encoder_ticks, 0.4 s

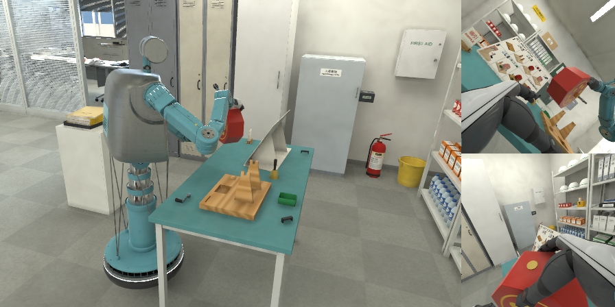R joints 43 57 -25 132 64 -58 78, 467 -138 338, 7 79 -61, 100 -6 3, 85, tips 15 -4 125, 21 96 125, 4 96 126. L joints 28 43 -63 81 0 52 129, 388 92 111, -33 -93 13, -94 32 -9, 96, tips 15 12 123, 21 -106 124, 4 -106 125. Torso joints 300. Base. Camera -305 -1634 756, 43 82 -37, 89 -45 4
2540,2695,1769,3555,2781,1384,2940,85,15,-4,125,21,96,125,4,96,126,2366,2542,1336,2971,2046,2635,3512,96,15,12,123,21,-106,124,4,-106,125,300,0,0,2048

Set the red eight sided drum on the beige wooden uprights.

2543,2695,1769,3556,2782,1382,2942,70,18,32,127,20,68,125,4,78,124,2365,2542,1337,2970,2046,2637,3512,96,15,12,123,21,-106,124,4,-106,125,300,-26,-104,2046
